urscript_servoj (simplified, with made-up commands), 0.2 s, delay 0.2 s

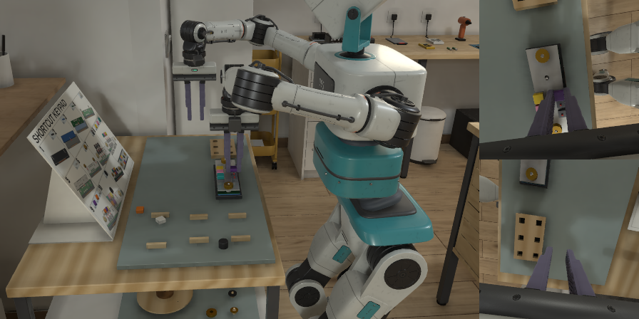R joints 108 50 -97 97 -78 96 -43, 471 -263 134, 0 0 -100, 100 0 0, 26. L joints 106 7 -101 100 -76 78 0, 369 -37 62, 0 -1 -100, -100 0 0, 18. Torso joints 329. Base. Camera 460 1183 653, -8 -90 -42, -100 8 1
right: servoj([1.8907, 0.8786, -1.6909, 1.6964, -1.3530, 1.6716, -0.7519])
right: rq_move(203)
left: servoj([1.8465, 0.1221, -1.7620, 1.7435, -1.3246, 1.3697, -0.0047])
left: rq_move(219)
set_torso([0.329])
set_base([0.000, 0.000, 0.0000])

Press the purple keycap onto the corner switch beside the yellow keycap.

right: servoj([1.8918, 0.8782, -1.6905, 1.6953, -1.3522, 1.6729, -0.7523])
left: servoj([1.8461, 0.1208, -1.7628, 1.7434, -1.3241, 1.3704, -0.0042])
left: rq_move(189)
set_base([0.000, 0.000, -0.0001])
